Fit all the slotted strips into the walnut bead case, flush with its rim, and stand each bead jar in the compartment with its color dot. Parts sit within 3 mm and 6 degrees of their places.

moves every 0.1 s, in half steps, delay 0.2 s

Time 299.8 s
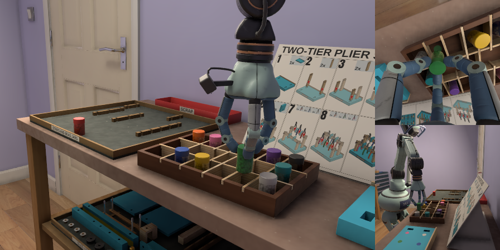C515 R528548390500600500501500600025t500479646i518510646m482510646e454441395

hold
hold
hold
R500502500
R500506500
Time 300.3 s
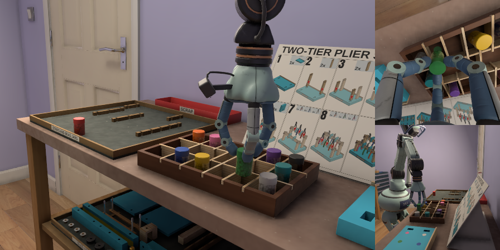C515 R528549390500600500501500600025t500479646i518510646m482510646e454441396

R500510500
R500514500
R500516500
R500518500
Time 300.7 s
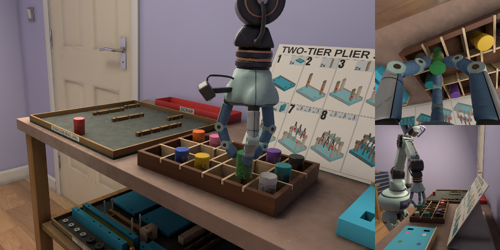C515 R528551390500600500501500600025t500479646i518510646m482510646e455442395

R500516500
R499516503
R499514503
R500512500
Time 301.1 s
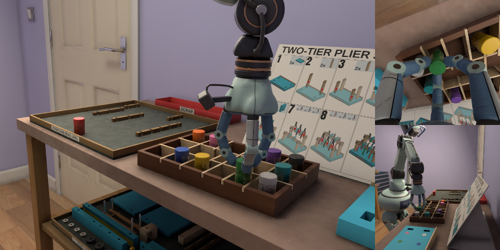C515 R528555390500600500501500600025t500479646i518510646m482510646e456444396

R500508500
R500508500
R500506500
R499504498
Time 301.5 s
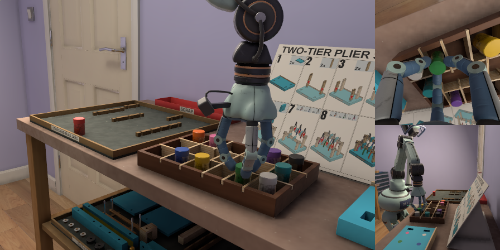C515 R528557390500600500501500600025t500479646i518510646m482510646e457445396

hold
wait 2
Rt500504498i496498498m504497498
Rt500499500i499500500m501500500
Rt500498500i502501500m498501500
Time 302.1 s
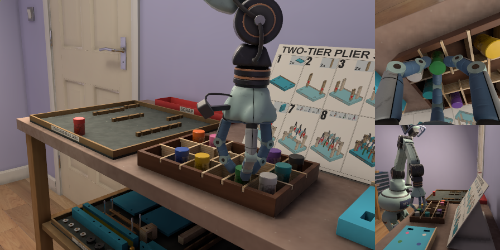C515 R528558390500600500501500600025t500479646i518510646m482510646e457445396

Rt500496500i504502500m497502500
Rt500494500i506503500m493504500
Ri505503500
Rm496503500
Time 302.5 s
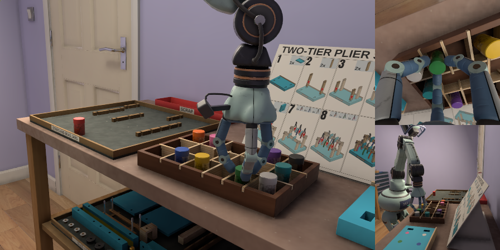C515 R528558390500600500501500600032t500475646i521511646m480511646e457445396

Rm499501500
hold
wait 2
R500496500
R501490502
